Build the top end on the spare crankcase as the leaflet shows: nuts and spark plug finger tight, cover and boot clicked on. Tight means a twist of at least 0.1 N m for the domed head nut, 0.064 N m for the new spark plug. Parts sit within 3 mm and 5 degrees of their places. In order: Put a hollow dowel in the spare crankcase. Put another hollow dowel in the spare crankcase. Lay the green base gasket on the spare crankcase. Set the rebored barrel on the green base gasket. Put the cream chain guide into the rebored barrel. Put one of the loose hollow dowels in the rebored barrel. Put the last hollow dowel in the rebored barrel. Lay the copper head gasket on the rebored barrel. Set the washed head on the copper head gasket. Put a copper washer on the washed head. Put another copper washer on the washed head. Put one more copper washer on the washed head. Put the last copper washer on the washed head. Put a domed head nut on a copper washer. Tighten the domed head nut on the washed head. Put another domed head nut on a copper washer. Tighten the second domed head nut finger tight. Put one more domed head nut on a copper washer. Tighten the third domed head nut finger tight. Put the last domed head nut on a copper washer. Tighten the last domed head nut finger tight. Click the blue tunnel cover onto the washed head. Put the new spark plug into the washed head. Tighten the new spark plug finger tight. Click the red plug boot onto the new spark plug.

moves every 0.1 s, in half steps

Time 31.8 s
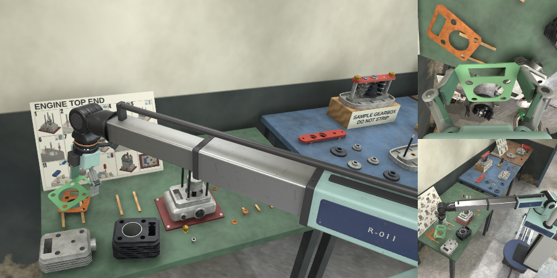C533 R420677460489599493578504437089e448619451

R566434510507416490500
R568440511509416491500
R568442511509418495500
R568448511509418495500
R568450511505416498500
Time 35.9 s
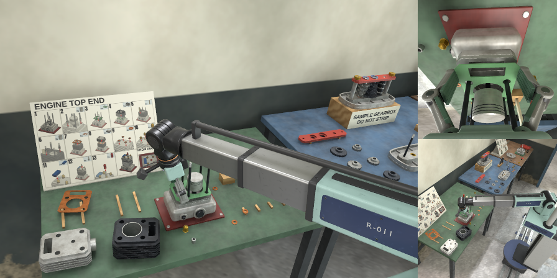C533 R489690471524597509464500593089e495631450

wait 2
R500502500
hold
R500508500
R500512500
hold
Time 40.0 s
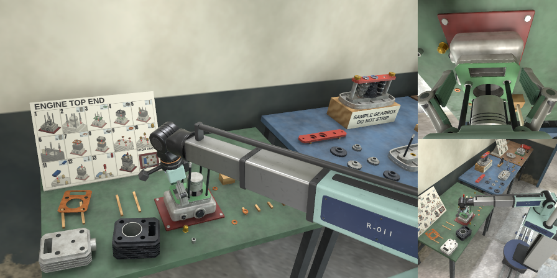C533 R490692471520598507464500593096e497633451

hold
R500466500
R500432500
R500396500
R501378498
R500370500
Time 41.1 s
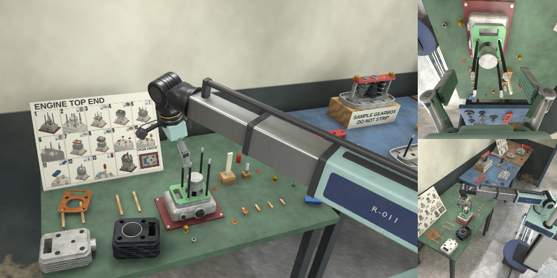C533 R488652468518598509455500589085e497597447

R437530392491418511500
R435560391491410511489
R443578399489406510500
R447588405487404509482
R450600411483404508500
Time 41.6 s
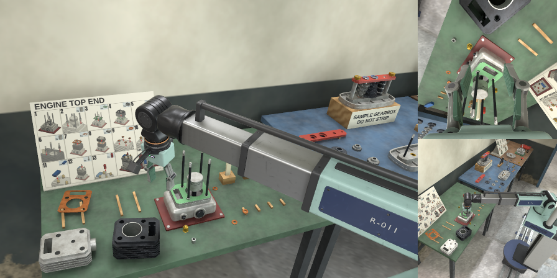C533 R475663447505599509411500546043e493606428

R454610417484408506486
R464614435486420502500
R473606453490436502500
R486574474493460501500
hold
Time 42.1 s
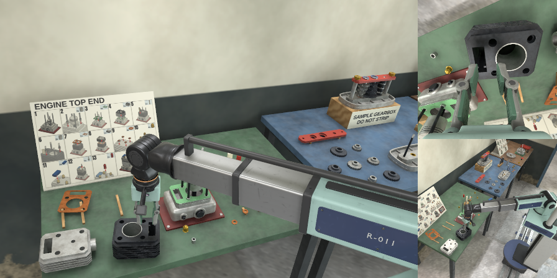C533 R468685434500600501400500493030e489624421

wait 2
R500500500
hold
R496506500
R490518498500498500500
R487528499
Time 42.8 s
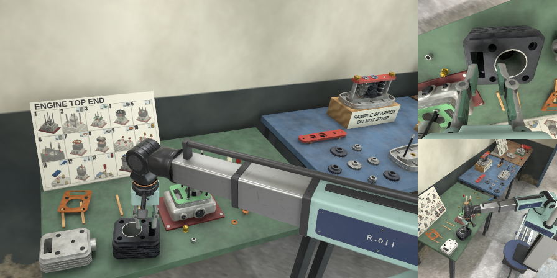C533 R468687434500600500400500491030e489627421

R492536498
R496540500
R498542499
R496548500
R491550500
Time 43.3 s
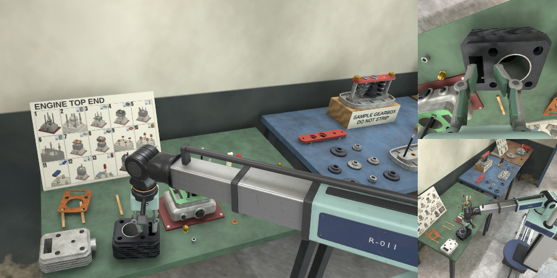C533 R468691433501600501401501490033e488630421

R489550499497500503490
R493524501498500504467
hold
R497502501499500502500
R500502500
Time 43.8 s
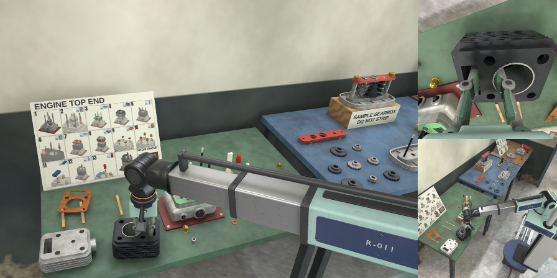C533 R466697433500600500400500490022e488635421

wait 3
R500494500
R500484500
R500476500
R500468500
R500462500
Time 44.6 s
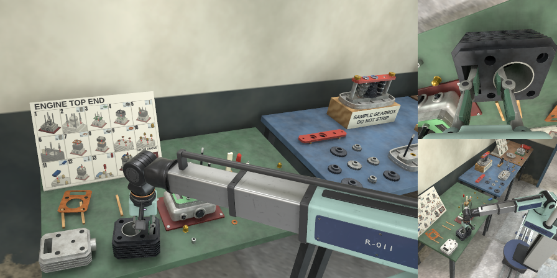C533 R467696433501600500401501490022e487634421

R500462500
R500468500
hold
hold
hold
R503480499
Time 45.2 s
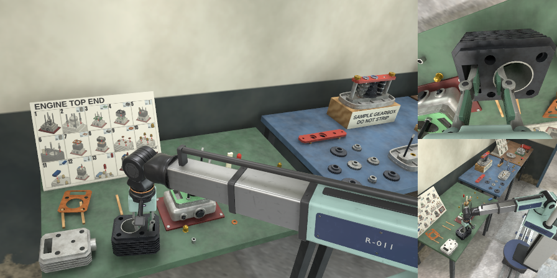C533 R466692433501600500400501490022e487631421

R503474499
R503468499
R501456498
R501456498500500504500
R501460498
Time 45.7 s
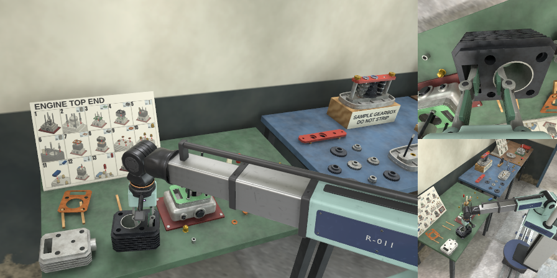C533 R466687433501600500400501490022e487627421

R501472498
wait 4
R503486499
hold
R504484500
hold
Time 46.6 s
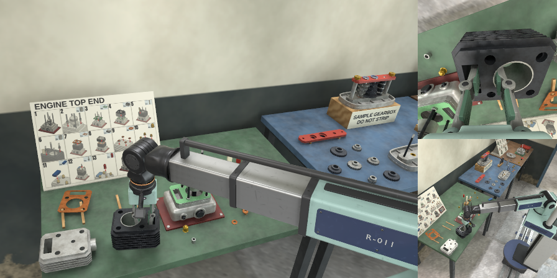C533 R466686433501600500400501490022e488625421

R503486499
hold
hold
R501472498500506504500
R501456498500514504500
R503436499500526504500
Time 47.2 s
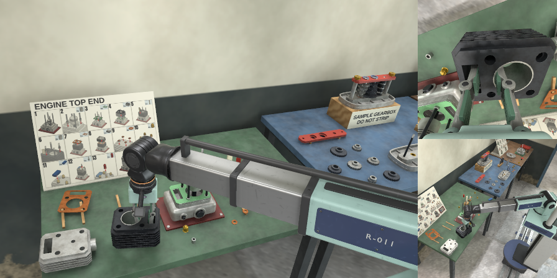C533 R467684433500600500400500493022e488623420

R504426502498536504500
R503424503498544504500
R503426503498548504500
R505430504501550503500
R506432505501550503500
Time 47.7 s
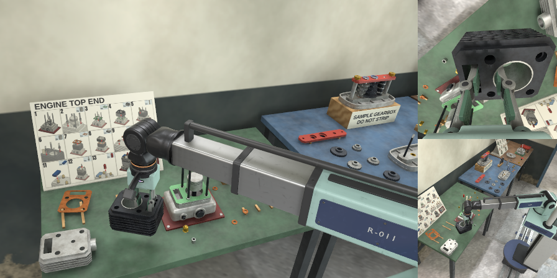C533 R467671434500600499403500524022e489613421

R506434505501548503500
R506436507501548503500
R507440508501548503500
R507442510501550503500
R508442510501550503500
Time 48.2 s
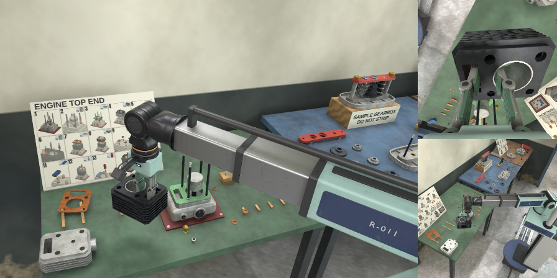C533 R468661436500600500417500556022e490603423

R508444510501548503500
R510444511501548503500
R510446511501548503500
R512448512501548503500
R511448514501548503500
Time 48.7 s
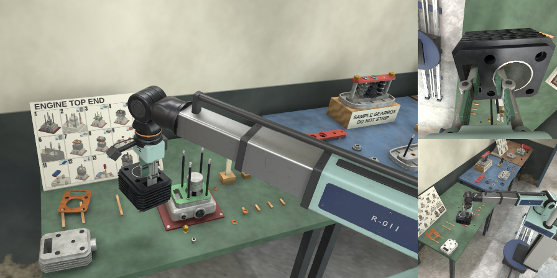C533 R470652438500600499442501582022e491596425

R512448517502548501500
R514450517502550501500
R515452520504550502500
R517452521504550502500
R517454521504548502500
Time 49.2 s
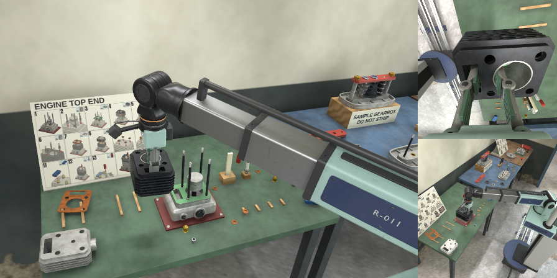C533 R472644442499600499475501597022e494589428

R517456521502548501500
R518456524502548501500
R519458526502548501500
R522460528503548499500
R522462528503548499500
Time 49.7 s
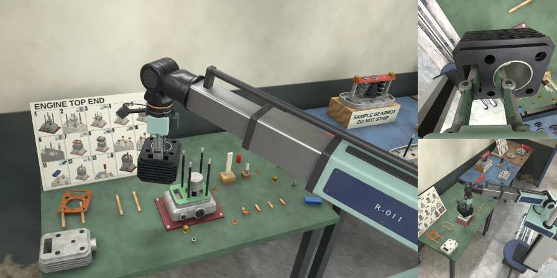C533 R476638447499600499511501599022e497584433

R523464530503548499500
R524466533503550499500
R526470534503550499500
R526472534503548499500
R526474534503548497500
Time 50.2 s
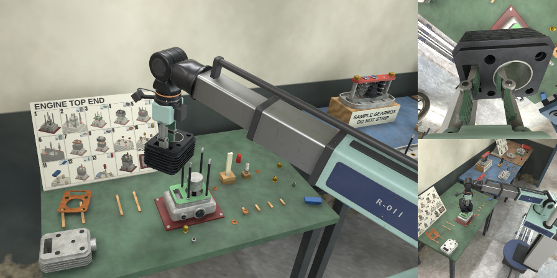C533 R481633454499600499545501589022e501580439

R529478537503548497500
R528482539504548495500
R529486542504548495500
R531488543504548495500
R533494544504548495500
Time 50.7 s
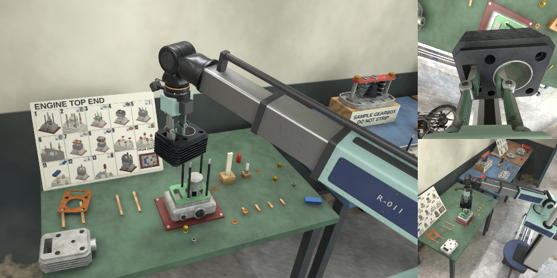C533 R486632463501600500573499568022e504579446

R535500544504548495500
R534508546502548495500
R530516540502544495500
R523520530502538496500
R516512518502524496500
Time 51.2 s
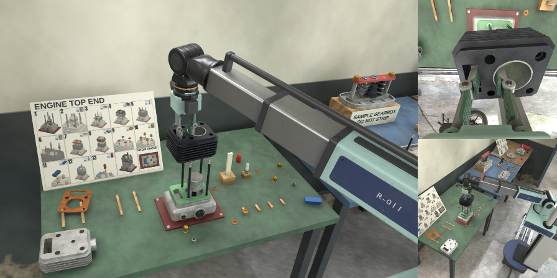C533 R492636471503600500591498542022e509583454

hold
hold
R501488498
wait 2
R501490498500502496500
R501494498499502493500
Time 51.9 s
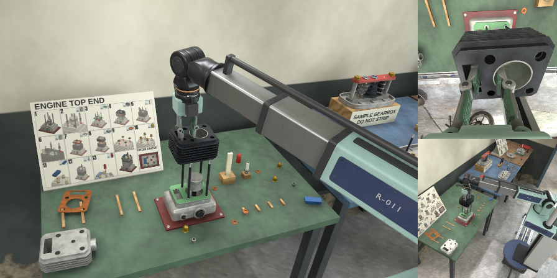C533 R493639473503600499594497535022e509585455

R501508498
R501522498
R501540498
R503552499
R503562499
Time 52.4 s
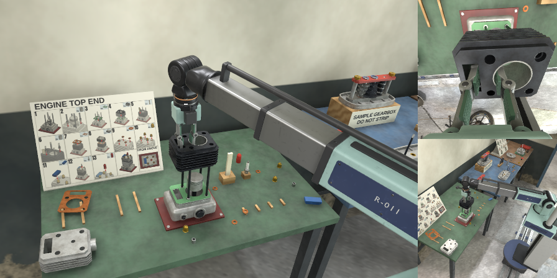C533 R493645473505600498594496535022e508591456

R503564499
R501568498499500502500
R500542500
R501522498500500500500
hold
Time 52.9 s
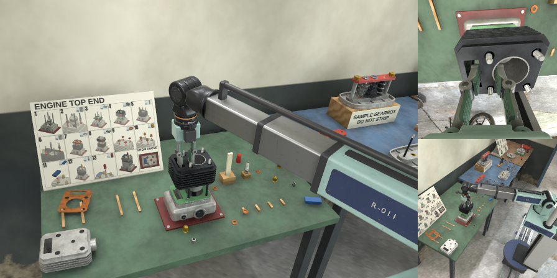C533 R493660473505600498594497534022e508603456

R501502498
R500488500
hold
hold
R501494498
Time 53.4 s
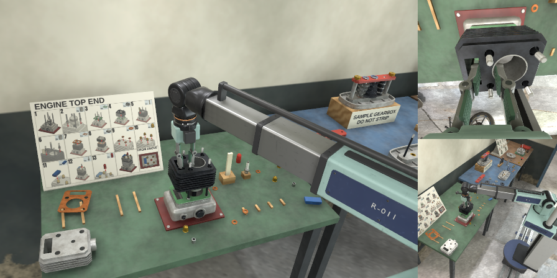C533 R493661473505600497594496534022e508604457

R501486498
R501488498
R500490500
R500498500501500498500
R500504500
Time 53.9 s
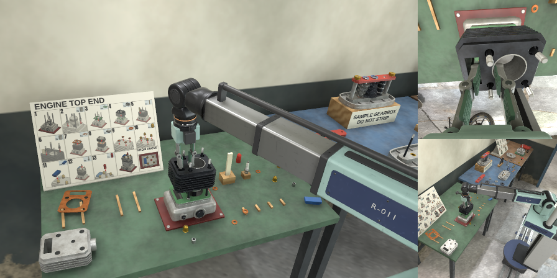C533 R493662473505600497594496535022e508604456

R500506500
R501506498501500498500
R501506498
R501506498501500498500
R500506500
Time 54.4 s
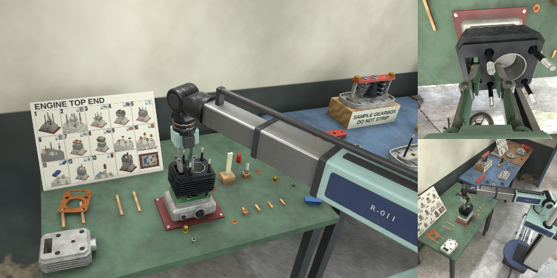C533 R493665473507600497594495535022e507608457

R500506500
R500506500
R500506500
R500508500
R500508500
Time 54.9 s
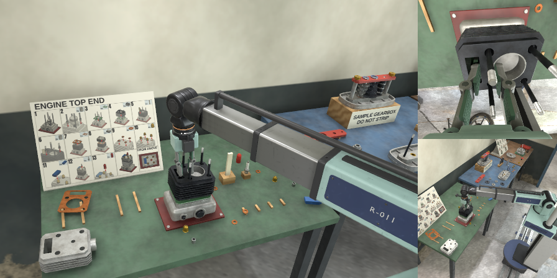C533 R493669473507600497594494534022e507611457

R500506500
R501508498
R501510498
R501510498
hold
